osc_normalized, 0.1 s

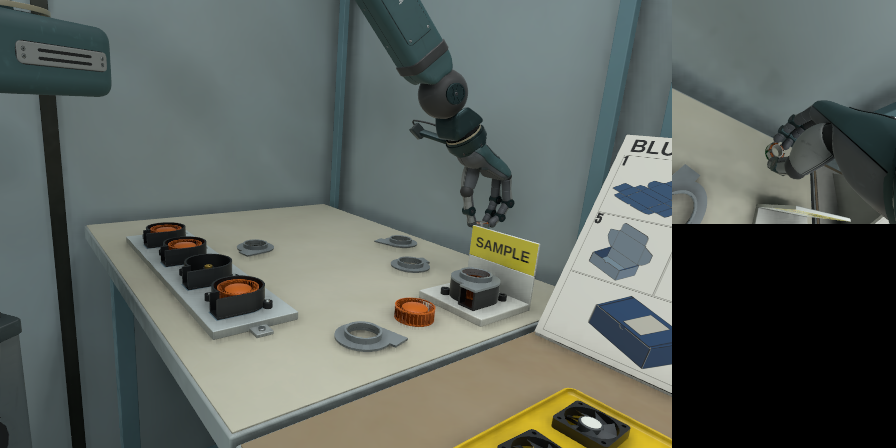R 511 -541 103, 0 0 -100, 63 -78 0, 22, tips 14 27 124, 24 64 126, 6 64 125. Base. Camera -354 -562 286, 92 31 -24, 33 -94 5

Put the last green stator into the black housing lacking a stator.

[0.000, 0.000, 0.053, 0.000, 0.000, 0.000, 0.85, 0.000, 0.000, 0.000, 0.000, 0.000, 0.000, 0.000, 0.000, 0.000, 0.000, 0.000, 0.000]
